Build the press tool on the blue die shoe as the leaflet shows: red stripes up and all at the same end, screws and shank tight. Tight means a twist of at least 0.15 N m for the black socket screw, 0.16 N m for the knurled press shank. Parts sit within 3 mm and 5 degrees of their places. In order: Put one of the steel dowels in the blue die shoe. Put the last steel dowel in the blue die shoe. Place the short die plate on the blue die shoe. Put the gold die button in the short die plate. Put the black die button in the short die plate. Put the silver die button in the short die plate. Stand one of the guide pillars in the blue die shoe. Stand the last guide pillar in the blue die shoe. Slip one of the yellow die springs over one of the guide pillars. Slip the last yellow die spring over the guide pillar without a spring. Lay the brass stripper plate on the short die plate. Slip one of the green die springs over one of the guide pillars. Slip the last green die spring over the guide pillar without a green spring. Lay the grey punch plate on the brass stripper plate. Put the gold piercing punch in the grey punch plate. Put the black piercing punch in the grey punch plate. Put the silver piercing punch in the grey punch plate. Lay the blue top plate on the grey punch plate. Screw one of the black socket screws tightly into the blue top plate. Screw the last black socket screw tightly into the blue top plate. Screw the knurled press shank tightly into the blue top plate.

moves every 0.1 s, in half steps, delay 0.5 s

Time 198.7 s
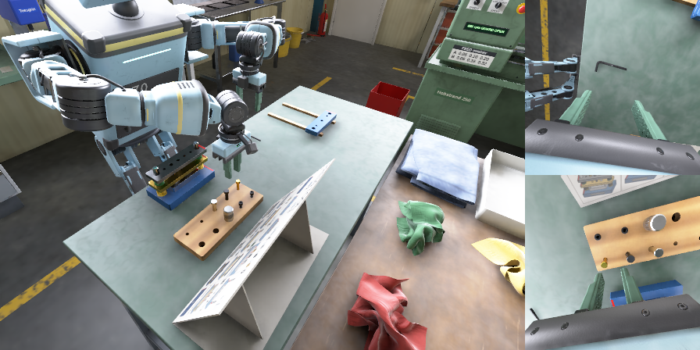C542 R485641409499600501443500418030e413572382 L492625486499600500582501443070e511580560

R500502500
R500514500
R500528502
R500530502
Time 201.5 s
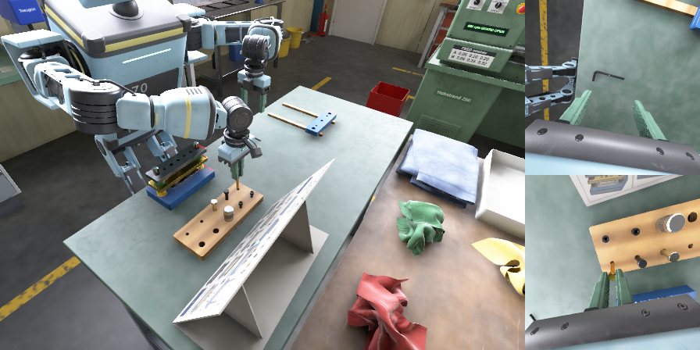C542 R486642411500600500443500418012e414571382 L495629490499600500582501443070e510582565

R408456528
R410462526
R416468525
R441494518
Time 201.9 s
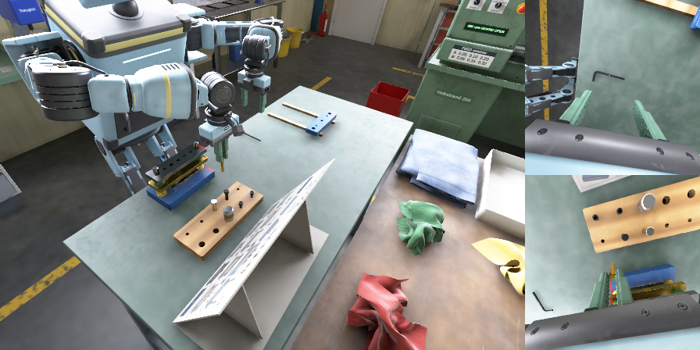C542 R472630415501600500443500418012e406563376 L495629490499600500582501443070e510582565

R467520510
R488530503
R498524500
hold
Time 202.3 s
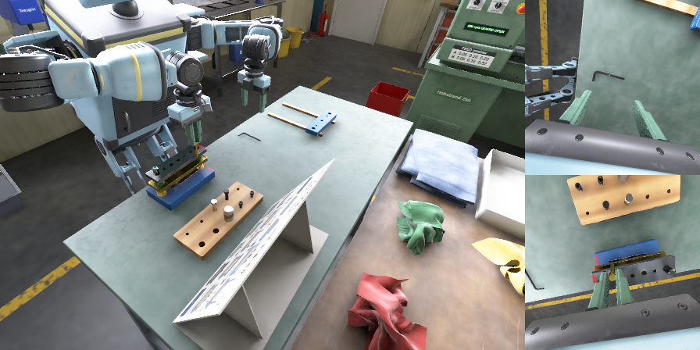C542 R450620421501600500443500418012e391555369 L495629490499600500582501443070e510581565

R498504500
hold
R500500500
hold
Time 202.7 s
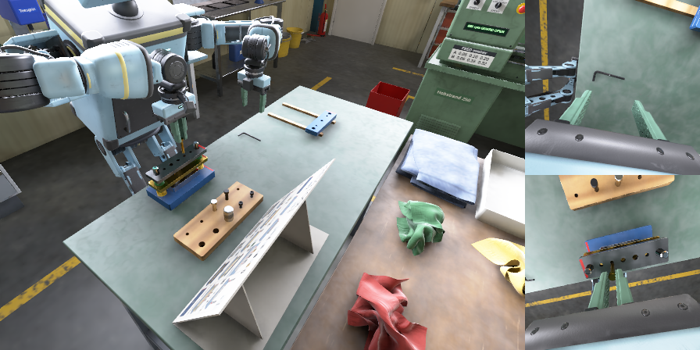C542 R444623423500600500443500418012e390556368 L495629490499600500582501443070e510581565

R502500502
hold
R502502500
R502506500
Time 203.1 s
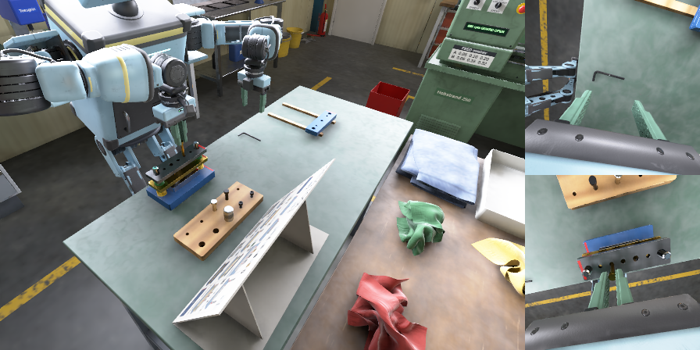C542 R443624423500600500443500418012e390557368 L495629490500600500582501443070e510581565

R500508500
R500510500
R500510500
R500510500
R500510500
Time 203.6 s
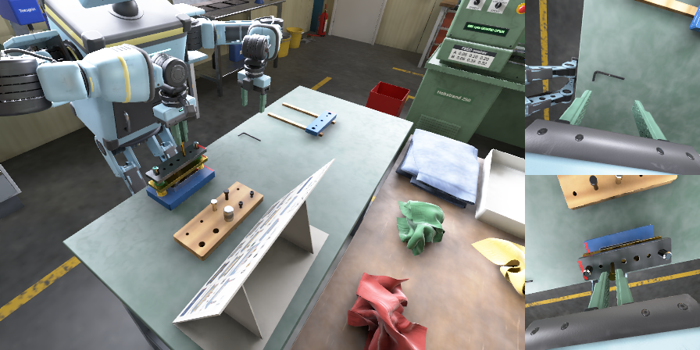C542 R444624423500600500443500418012e390557368 L495629490499600500582501443070e510581565

R500512500
R500510500
R500510500e500498500
R500510500
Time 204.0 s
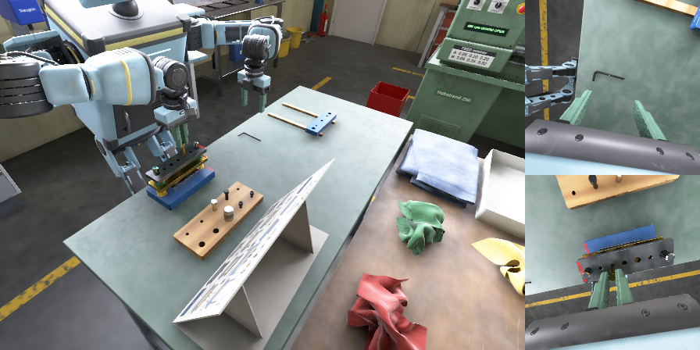C542 R444626423500600500443500418012e391559368 L495629490499600500582501443070e510581565

R500510500
R500512500
R500510500
R500510500
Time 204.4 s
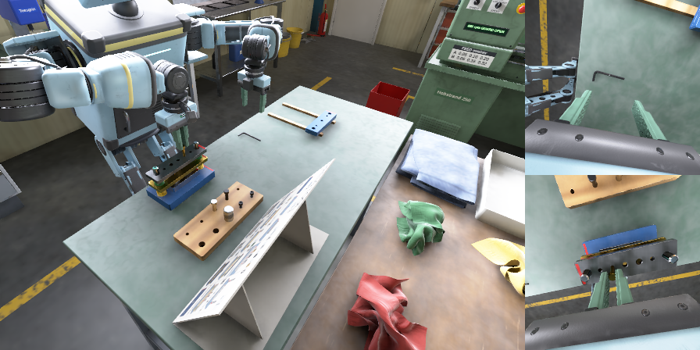C542 R444629423500600500443500418012e391560368 L495629490499600500582501443070e510581565

R500510500
R500510500
R500510500
R500510500
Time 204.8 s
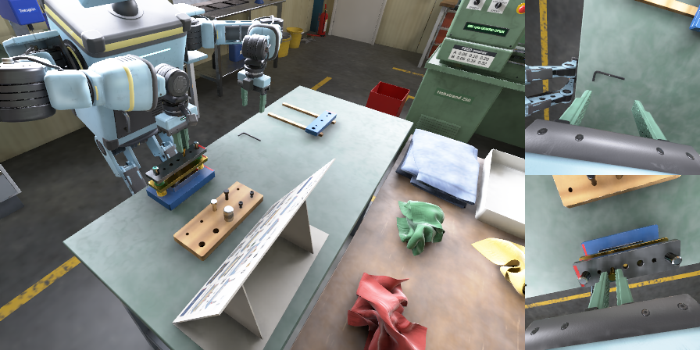C542 R444631423500600500443500418012e392560368 L495629490499600500582501443070e510580565

R500510500
R500510500
R500510500
hold
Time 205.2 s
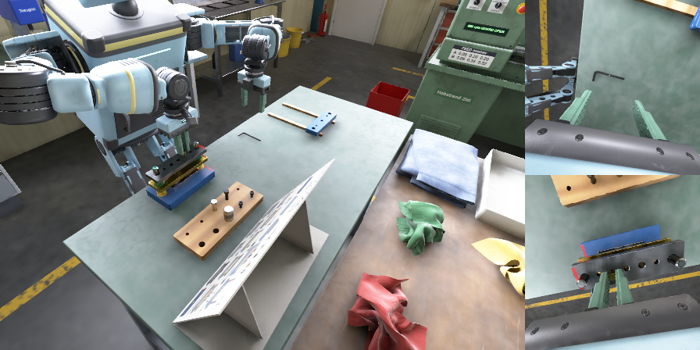C542 R444633423500600500443500418012e392561368 L495629490499600500582501443070e510580565

hold
hold
R500500500500500500520
hold
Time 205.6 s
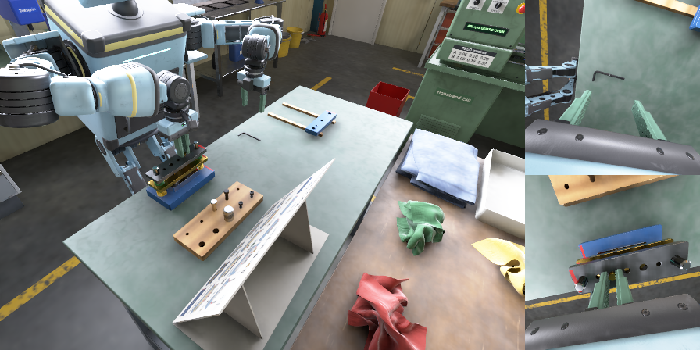C542 R444636423500600500443500418012e392563368 L495629490499600500582501443070e510580565

hold
hold
R502488498500498500500
R506466494
